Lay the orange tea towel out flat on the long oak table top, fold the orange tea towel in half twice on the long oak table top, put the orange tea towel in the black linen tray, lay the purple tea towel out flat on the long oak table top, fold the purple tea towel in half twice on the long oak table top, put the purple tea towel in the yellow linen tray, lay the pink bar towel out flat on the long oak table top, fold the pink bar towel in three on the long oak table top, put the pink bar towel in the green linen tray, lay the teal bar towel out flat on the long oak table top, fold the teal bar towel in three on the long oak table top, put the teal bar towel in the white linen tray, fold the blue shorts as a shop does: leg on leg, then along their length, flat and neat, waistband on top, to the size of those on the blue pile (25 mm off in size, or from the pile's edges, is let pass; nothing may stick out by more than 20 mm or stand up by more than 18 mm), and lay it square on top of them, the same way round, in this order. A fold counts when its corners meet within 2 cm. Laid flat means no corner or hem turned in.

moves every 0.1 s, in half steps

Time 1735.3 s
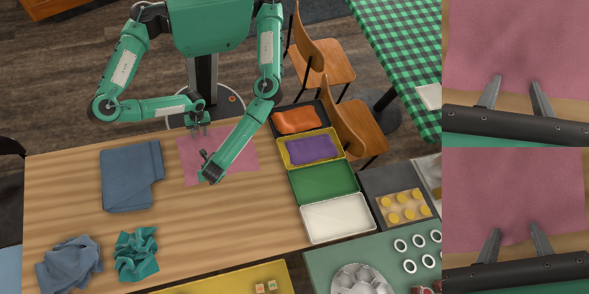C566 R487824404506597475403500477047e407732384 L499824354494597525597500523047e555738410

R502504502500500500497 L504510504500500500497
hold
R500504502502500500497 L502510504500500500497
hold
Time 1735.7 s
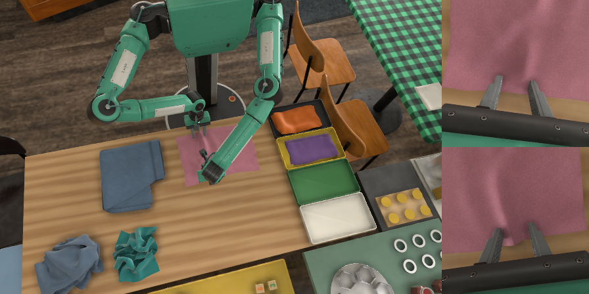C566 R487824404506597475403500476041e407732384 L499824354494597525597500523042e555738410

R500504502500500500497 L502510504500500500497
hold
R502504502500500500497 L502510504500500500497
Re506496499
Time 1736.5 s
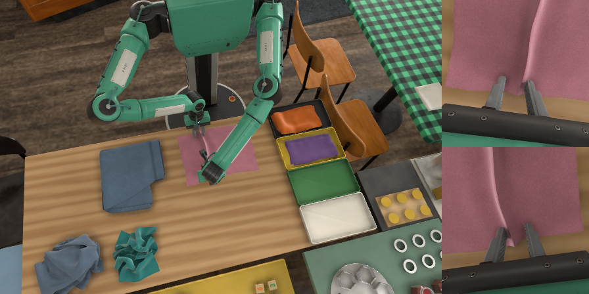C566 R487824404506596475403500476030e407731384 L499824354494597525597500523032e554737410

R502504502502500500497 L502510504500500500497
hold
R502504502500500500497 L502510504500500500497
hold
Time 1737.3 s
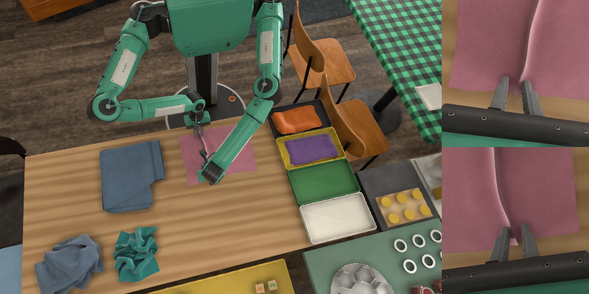C566 R487824404506597475403500476019e407731384 L499824354494597525597500523022e554737410

R500504502500500500497 L501510506502500500497
hold
R500504502500500500497 L502510504500500500497
hold
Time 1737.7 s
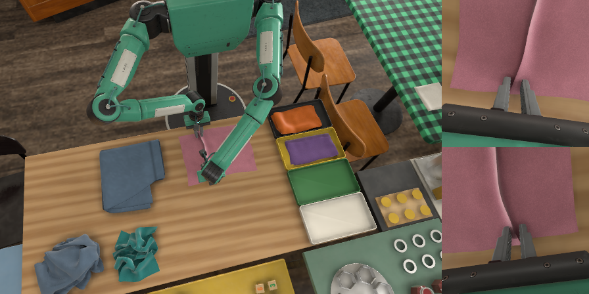C566 R487824404507597475403500476014e407731384 L499824354495597525597500523017e554737410

R502504502500500502497 L503510506500500500497
hold
R500504502500500500497 L504510504502500500497
hold
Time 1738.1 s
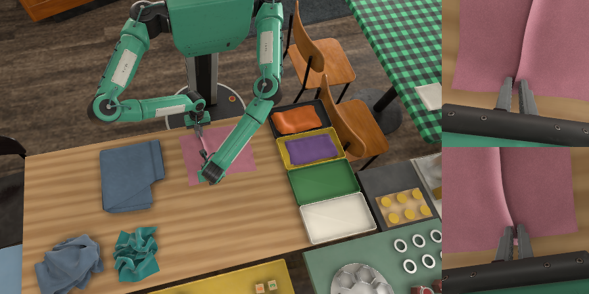C566 R487824404506596475403500476008e407731384 L499824354494597525597500523012e554737410

R500504500502500500497 L502510504500500500497
hold
hold
hold
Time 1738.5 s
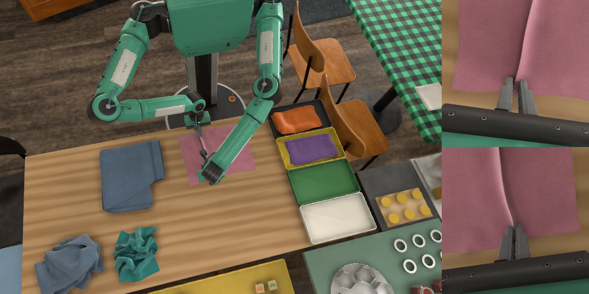C566 R487824404506597475403500476003e407731384 L499824354494597525597500523010e554737410

R500504500500502500497 L502510504500498500497
hold
L500510504500500500497
R500504500500500500504
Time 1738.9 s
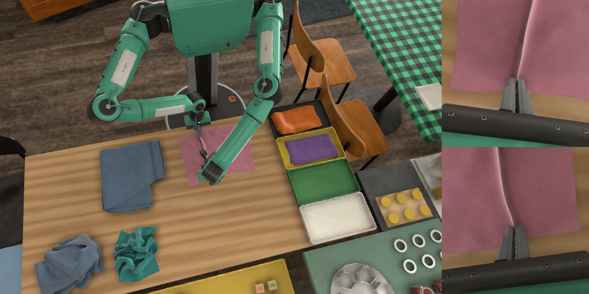C566 R487824404506597475403500477002e407731384 L500824354495597525597499523002e554737410

hold
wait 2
L499510506500500502504
hold
hold
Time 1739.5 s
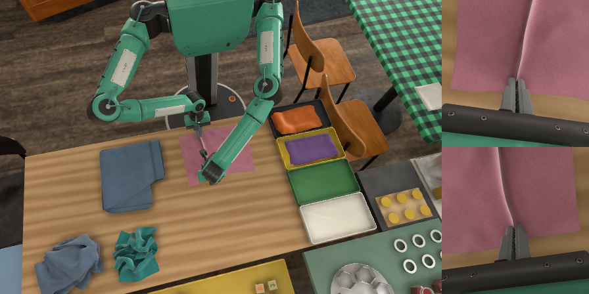C566 R487824404506597475403501477002e407731384 L500824354494597525597500523002e555737410

R504492502498500504500 L505498507500500504500
R510480505497500506500 L511486507499500506500
R515472508497500508500 L516476506499500508500
R515470510497500508500 L516468504499500508500
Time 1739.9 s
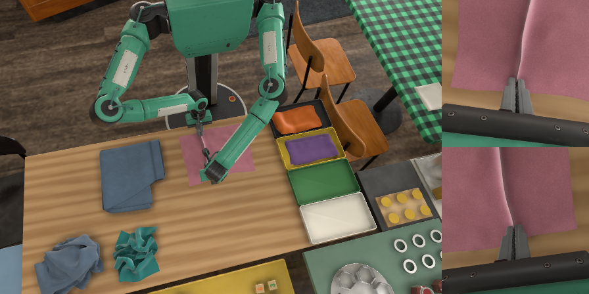C566 R489821404503597474403497477002e411730383 L501822354491597525597503523002e561735409

R515472510499500508500e531482491 L516470506497500506500
R515476508499500506500e533480491 L517476508497500506500
R518478506499500506500 L520476506499500506500
R520476506499500506500 L520476506499500506500
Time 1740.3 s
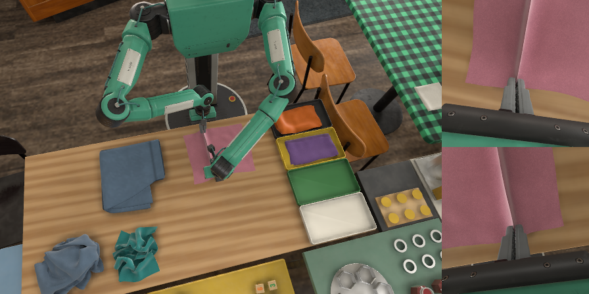C566 R492816406499596473403492477002e417726381 L505816355487596523597508523002e569732409

R520474504497500506500 L518474506499500506500
R518476506497500506500 L518476506499500506500e526484505
R520476506499500506500 L518476506497500506500
R520476506499500506500 L518476506497500506500
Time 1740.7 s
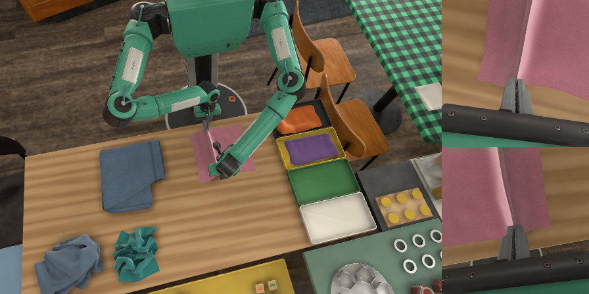C566 R496810406495596472403488477002e424723380 L508811356483596522597512523002e576727410

R523478506497500510500 L522478506499500508500
R527478507497500512500 L527476507499500510500
R529478507497500512500 L529478507497500512500
R529478509497500512500 L529478509497500512500
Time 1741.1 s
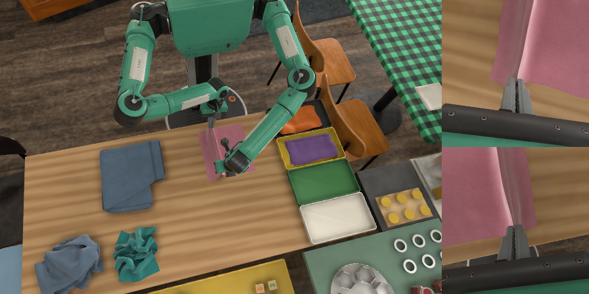C566 R501806407487595471405480477002e434720379 L514807356476595521596519522002e585725412

R527478509497500512500 L529480509497500512500
R525478509497500512500 L527478507497500512500
R525480507497500510500 L527478507497500512500
R525482509497500510500 L525482507497500512500
